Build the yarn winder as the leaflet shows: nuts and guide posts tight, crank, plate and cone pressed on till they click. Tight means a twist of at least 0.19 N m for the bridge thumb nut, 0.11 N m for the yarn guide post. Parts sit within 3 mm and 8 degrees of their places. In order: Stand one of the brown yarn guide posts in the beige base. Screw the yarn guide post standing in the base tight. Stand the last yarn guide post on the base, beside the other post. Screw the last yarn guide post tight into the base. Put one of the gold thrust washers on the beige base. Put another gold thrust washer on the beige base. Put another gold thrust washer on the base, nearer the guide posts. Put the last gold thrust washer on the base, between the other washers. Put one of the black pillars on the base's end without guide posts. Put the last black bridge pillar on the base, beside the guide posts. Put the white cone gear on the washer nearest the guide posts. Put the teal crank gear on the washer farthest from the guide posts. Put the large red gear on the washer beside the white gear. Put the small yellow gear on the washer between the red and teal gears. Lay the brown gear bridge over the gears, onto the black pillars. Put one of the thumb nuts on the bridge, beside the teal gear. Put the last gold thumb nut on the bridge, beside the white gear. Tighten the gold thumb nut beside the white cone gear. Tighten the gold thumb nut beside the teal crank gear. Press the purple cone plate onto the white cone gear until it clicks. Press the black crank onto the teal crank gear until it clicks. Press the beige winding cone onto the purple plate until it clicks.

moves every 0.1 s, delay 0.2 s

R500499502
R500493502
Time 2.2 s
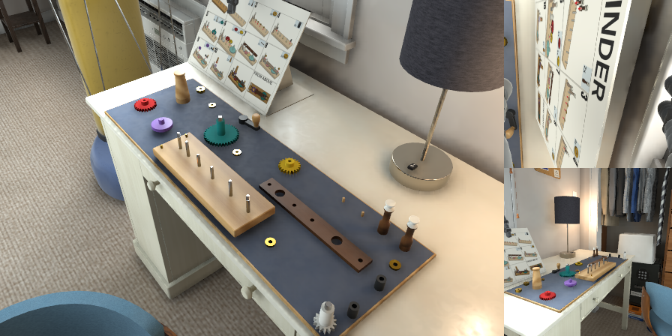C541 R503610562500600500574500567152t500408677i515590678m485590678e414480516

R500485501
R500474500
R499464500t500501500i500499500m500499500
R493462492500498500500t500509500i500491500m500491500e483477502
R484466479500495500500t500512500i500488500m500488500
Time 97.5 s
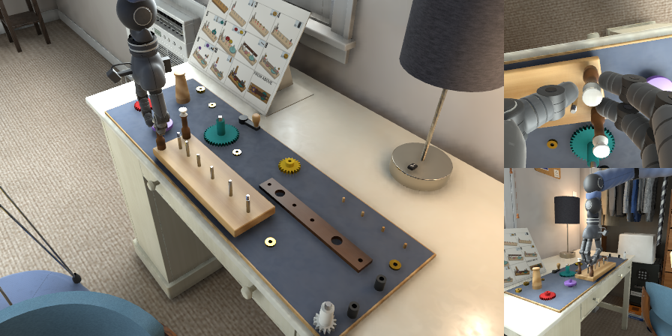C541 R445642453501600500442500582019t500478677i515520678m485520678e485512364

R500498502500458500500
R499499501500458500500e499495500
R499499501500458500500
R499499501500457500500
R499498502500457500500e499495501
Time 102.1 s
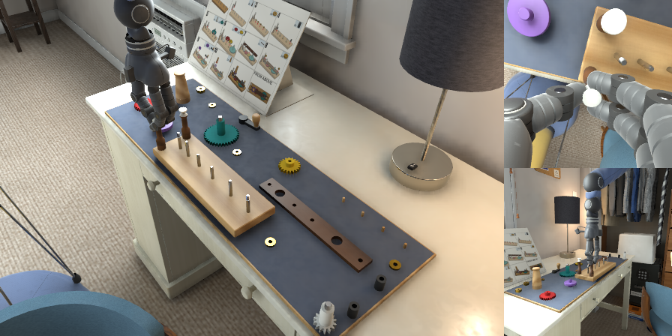C541 R443642455500600500571500429000t500487676i515508676m485510676e481497372

R501500501500543500500
R501500501500543500500
R501500501501543500500e502509492
R501500500501543499500
R501500500500543499500
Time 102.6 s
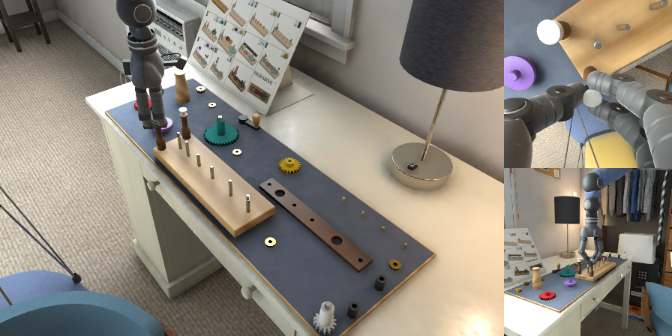C541 R444642455499600500499500400000t500488676i515508676m485510676e482501370

R501500500500543500500e502509494
R500500500500543500500
R500500500500543499500
R500500500500543499500e503509492
R500500500501543499500
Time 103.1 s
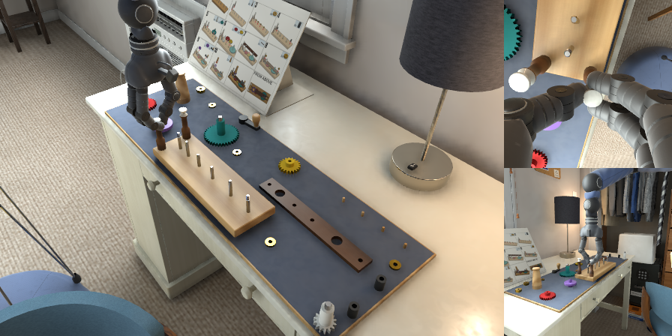C541 R445642454499600500428499431000t500488676i515508676m485511676e483504368

R500500500500543499500e502507494
R499500500500543500500
R499500500500543500500e501507495
R499500500500543499500
R499500500500543499500
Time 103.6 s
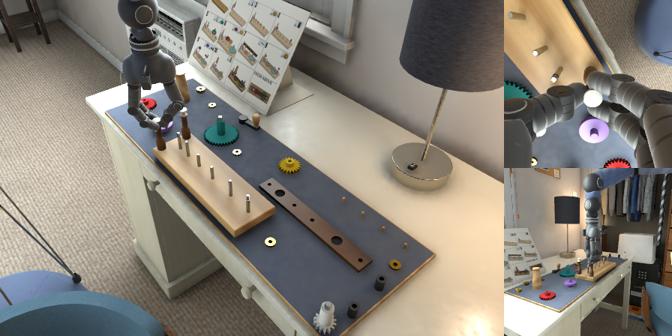C541 R445642454499600500401499511000t500488676i515508676m485511676e484509365

R499500501500543499500e502508495
R498500501500543499500
R498500501499543499500e502506498
R499500501500543500500
R499500502500543500500e501507497
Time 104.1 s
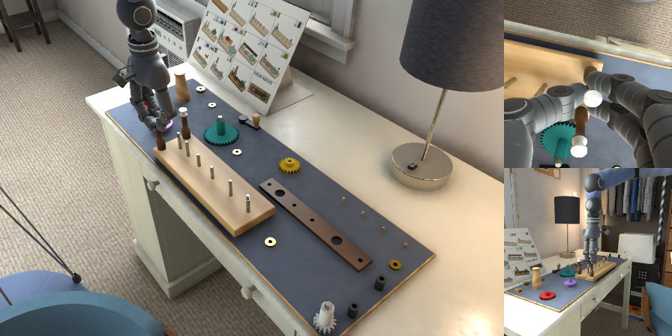C541 R444642453500600501432500573000t500488676i515508675m485511676e485512364

R499500502500543500500
R499500502499543500500
R499500502499543500500e501507499
R499500502499543499500
R499500502500543499500e501506498
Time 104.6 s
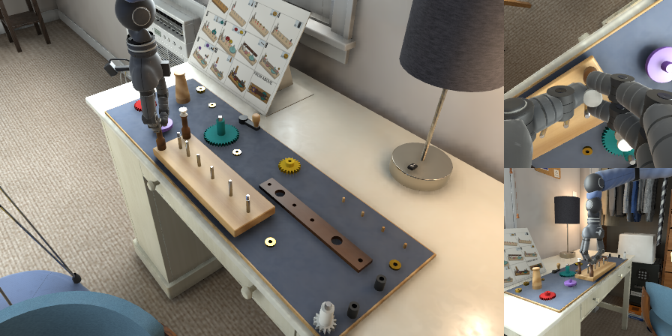C541 R444642453500600500513500599000t500488676i515508675m485510676e485515363

R499500502500540500500
R500500502500526500500
hold
R500500501
hold
